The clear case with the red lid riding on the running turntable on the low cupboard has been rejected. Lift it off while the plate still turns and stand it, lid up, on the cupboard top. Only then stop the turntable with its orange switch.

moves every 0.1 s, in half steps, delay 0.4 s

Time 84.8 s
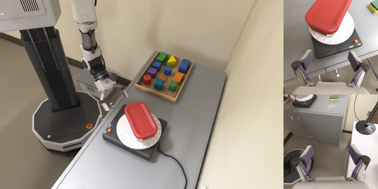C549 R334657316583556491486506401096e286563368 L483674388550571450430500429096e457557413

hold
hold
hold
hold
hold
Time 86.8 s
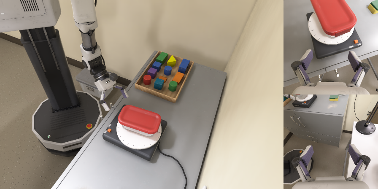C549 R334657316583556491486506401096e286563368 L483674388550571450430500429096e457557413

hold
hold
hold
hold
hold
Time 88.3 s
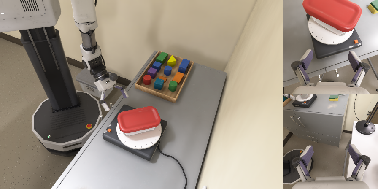C549 R334657316583556491486506401096e286563368 L483674388550571450430500429096e457557413

hold
hold
hold
hold
hold
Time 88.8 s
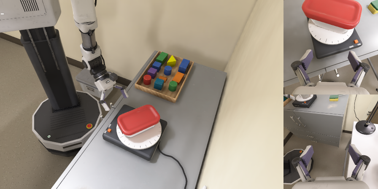C549 R334657316583556491486506401096e286563368 L483674388550571450430500429096e457557413

hold
hold
hold
hold
hold
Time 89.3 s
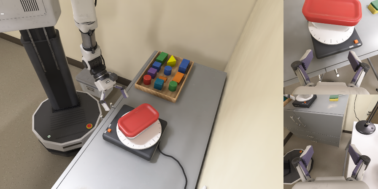C549 R334657316583556491486506401096e286563368 L483674388550571450430500429096e457557413

hold
hold
hold
hold
hold
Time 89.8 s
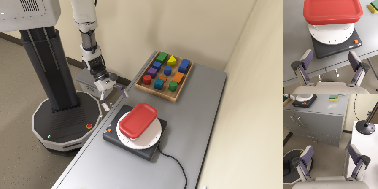C549 R334657316583556491486506401096e286563368 L483674388550571450430500429096e457557413

hold
hold
hold
hold
hold
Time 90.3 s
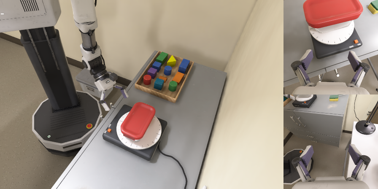C549 R334657316583556491486506401096e286563368 L483674388550571450430500429096e457557413

hold
hold
hold
hold
hold
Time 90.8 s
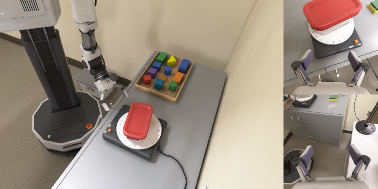C549 R334657316583556491486506401096e286563368 L483674388550571450430500429096e457557413

hold
hold
hold
hold
L516508488
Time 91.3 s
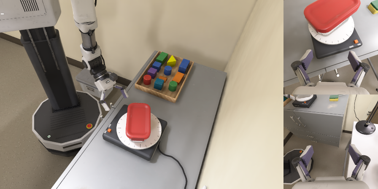C549 R334657316583556491486506401096e286563368 L483674388550571450430500429096e457557413

L531516472
L543522460
L547520459
L544514462
L538506467
